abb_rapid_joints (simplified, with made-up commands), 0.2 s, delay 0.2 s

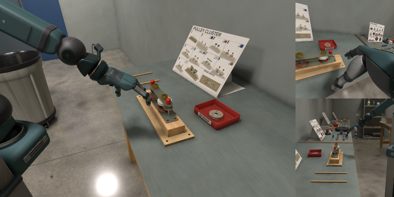R joints 74 -9 135 9 38, 214 -415 181, 42 -10 -90, -23 -97 0, 96, tips 16 -12 123, 22 105 125, 4 106 126. Torso joints 580. Base. Camera -323 -593 505, 84 20 -51, 19 -98 -7
MoveAbsJ [73.9,-8.7,135.4,9.3,38.2], v10, fine, tool0;
g_MoveTo 96.0;
Set_thumb [15.6,-12.2,123.0];
Set_index [21.5,104.8,124.6];
Set_middle [3.7,106.4,125.7];
Set_torso [579.9];
Set_base [0.0,0.0,0.0];

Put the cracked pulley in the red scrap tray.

MoveAbsJ [74.2,-9.8,137.3,8.7,37.8], v40, fine, tool0;
Set_thumb [15.6,-12.6,123.5];
Set_index [21.5,105.4,124.6];
Set_middle [3.7,106.6,125.6];
